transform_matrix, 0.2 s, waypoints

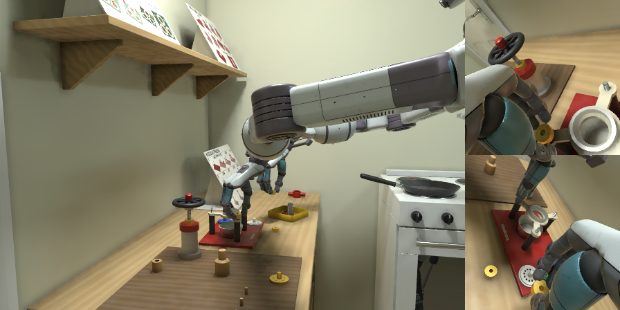R 686 -350 144, 0 0 -100, 61 79 0, 17, tips 22 39 153, 33 77 154, 9 75 154. L 730 -79 115, 0 0 -100, -51 -86 0, 32, tips 21 -32 153, 33 -84 154, 9 -84 155. Base. Camera 281 1089 457, 37 -92 -12, -93 -37 -1
right matrix: -0.793 0.609 0.002 0.686 0.609 0.793 0.001 -0.350 -0.001 0.002 -1.000 0.144; gripper: 0.017; thumb: 0.022 0.039 0.153; index: 0.033 0.077 0.154; middle: 0.009 0.075 0.154
left matrix: 0.861 -0.509 -0.004 0.730 -0.509 -0.861 0.005 -0.079 -0.006 -0.002 -1.000 0.115; gripper: 0.032; thumb: 0.021 -0.032 0.153; index: 0.033 -0.084 0.154; middle: 0.009 -0.084 0.155
base: 0.000 0.000 0.000

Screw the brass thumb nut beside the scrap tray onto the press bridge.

right matrix: -0.793 0.609 0.002 0.685 0.609 0.793 0.001 -0.349 -0.001 0.002 -1.000 0.144; gripper: 0.002; thumb: 0.023 0.052 0.150; index: 0.033 0.069 0.152; middle: 0.009 0.070 0.152
left gripper: 0.025; thumb: 0.021 -0.036 0.153; index: 0.033 -0.080 0.154; middle: 0.009 -0.079 0.155
